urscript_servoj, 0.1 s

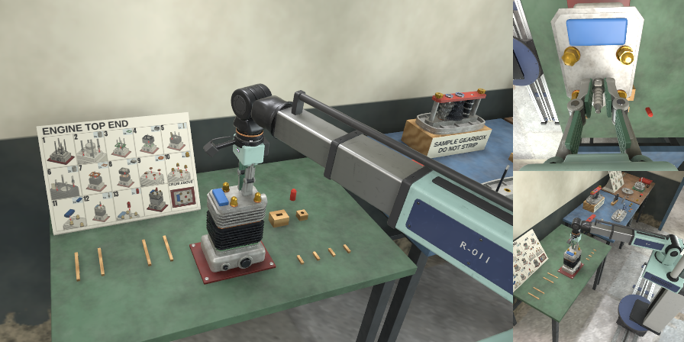R joints -21 92 130 130 0 -93 -70, 719 259 230, -1 0 -100, 100 3 -1, 15. Torso joints 698. Base. Camera -109 606 850, 77 -35 -54, -36 -93 8
servoj([-0.3666, 1.6107, 0.130, 0.130, 0.0065, -1.6167, -1.2292])
rq_move(215)
set_torso([0.698])
set_base([0.000, 0.000, 0.0000])

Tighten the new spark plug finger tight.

servoj([-0.3682, 1.6108, 0.129, 0.129, -0.0038, -1.6106, -1.0188])
rq_move(233)
